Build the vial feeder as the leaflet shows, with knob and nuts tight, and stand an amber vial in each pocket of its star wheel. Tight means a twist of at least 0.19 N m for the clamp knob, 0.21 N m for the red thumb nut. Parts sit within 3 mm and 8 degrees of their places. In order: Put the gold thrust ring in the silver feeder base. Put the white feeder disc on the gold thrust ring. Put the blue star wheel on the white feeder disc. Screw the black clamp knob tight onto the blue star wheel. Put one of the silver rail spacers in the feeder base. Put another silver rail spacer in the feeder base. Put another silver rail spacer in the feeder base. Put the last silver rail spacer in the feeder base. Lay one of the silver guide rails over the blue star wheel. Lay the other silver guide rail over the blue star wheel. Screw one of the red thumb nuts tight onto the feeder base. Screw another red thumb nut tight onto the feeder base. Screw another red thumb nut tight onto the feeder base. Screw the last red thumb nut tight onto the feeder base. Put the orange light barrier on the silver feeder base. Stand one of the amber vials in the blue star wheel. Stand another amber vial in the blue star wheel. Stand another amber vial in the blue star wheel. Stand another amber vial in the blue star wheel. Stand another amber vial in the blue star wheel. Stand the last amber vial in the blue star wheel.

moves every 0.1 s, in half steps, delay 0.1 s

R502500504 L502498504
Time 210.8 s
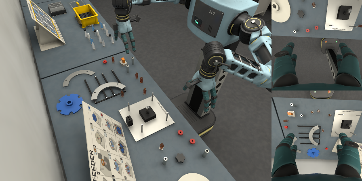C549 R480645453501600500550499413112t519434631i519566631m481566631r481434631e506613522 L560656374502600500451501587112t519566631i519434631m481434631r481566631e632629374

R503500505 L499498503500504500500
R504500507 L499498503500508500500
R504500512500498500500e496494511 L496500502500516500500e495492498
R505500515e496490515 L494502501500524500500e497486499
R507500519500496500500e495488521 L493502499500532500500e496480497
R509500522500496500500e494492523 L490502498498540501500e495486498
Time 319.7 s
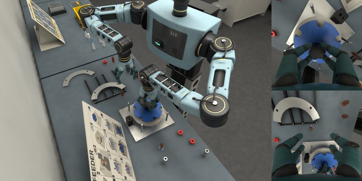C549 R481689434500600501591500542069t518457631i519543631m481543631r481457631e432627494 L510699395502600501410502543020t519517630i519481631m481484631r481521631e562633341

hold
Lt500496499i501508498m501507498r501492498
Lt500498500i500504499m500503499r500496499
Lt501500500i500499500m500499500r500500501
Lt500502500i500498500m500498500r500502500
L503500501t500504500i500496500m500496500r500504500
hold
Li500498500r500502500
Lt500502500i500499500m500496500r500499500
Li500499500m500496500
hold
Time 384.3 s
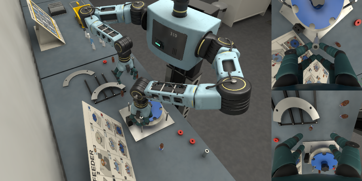C549 R481689434500600501591500542069t518457631i519543631m481543631r481457631e432627494 L501689366498600499595501469013t518512631i519483631m481492630r481504629e569610340

L509510500505500506500
L506510499
L504510500502500504500
hold
hold
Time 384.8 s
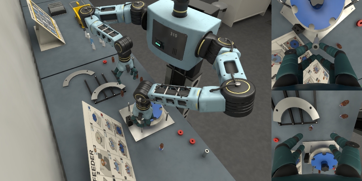C549 R481689434499600501591500542069t518457631i519543631m481543631r481457631e432627494 L502691366495600501595505469013t518512631i519483631m481492630r481504629e572612339

Li500510496
L503500501
hold
hold
hold
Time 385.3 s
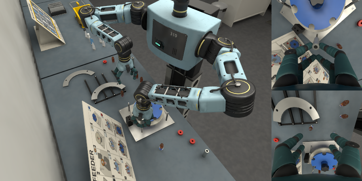C549 R481689434499600501591500542069t518457631i519543631m481543631r481457631e432627494 L502692366495600501595506469013t518512631i519483631m481492630r481504629e573612339

L501500502
L501502502
L501504502
L502506504
L502508504
L502510504
L501510502
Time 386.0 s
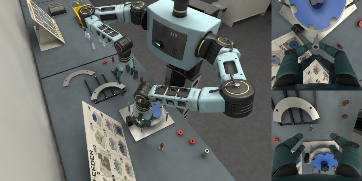C549 R481689434499600501591500542069t518457631i519543631m481543631r481457631e432627494 L502693366495600501595506469013t518512631i519483631m481492630r481504629e572613339

L501510502
L501510502
L502510504
L504512503
L503514501
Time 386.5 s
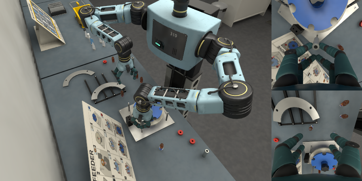C549 R481689434499600501591500542069t518457631i519543631m481543631r481457631e432627494 L502695366495600501595506469013t518512631i519483631m481492630r481504629e572614339

L503514501
L500516500
L501516502
L501516502
L503516501
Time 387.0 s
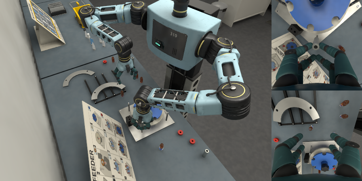C549 R481689434499600501591500542069t518457631i519543631m481543631r481457631e432627494 L502698366495600501595506469013t518512631i519483631m481492630r481504629e571615339

L503516501
L503516501e494502501
L501516502
L501514502
L501516502
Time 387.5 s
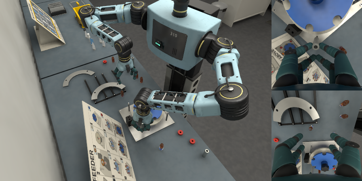C549 R481689434499600501591500542069t518457631i519543631m481543631r481457631e432627494 L502702366495600501595506469013t518512631i519483631m481492630r481504629e570616339

L503516501
L503514501
L504512500
L504512500
L503514501
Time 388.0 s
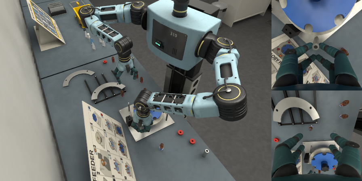C549 R481689434499600501591500542069t518457631i519543631m481543631r481457631e432627494 L502705366495600501595506469013t518512631i519483631m481492630r481504629e569617339

L503514501
L503516501
L503516501
L503516501
L501514502
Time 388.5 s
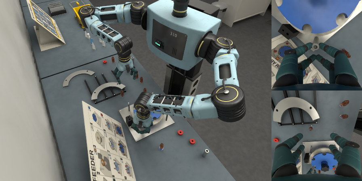C549 R481689434500600501591500542069t518457631i519543631m481543631r481457631e432627494 L502708366495600502595506469013t518512631i519483631m481492630r481504629e569619339

L501510502
L501508502
hold
L501504502
L501504502
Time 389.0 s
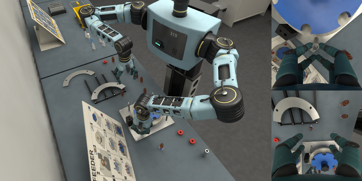C549 R481689434499600501591500542069t518457631i519543631m481543631r481457631e432627494 L502710366495600501595506469013t518512631i519483631m481492630r481504629e568620339

L503506501
hold
L503504501
L503504501
hold
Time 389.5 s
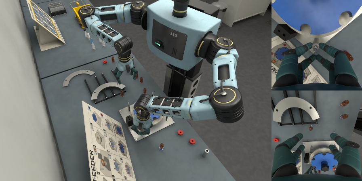C549 R481689434499600501591500542069t518457631i519543631m481543631r481457631e432627494 L502711366495600501595506469013t518512631i519483631m481492630r481504629e568621339

L503504501
hold
hold
L503498501
Lt500496499
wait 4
Li500508497m500504498r500496498
Lt500499499i500503499m500502499r500498499
Lt500501500i500499500m500499500r500501500
Lt500503500i500497500m500497500r500503500
L501500502t500505500i500495500m500495500r500505500
Lt500513500i500486500m500486501r500518501
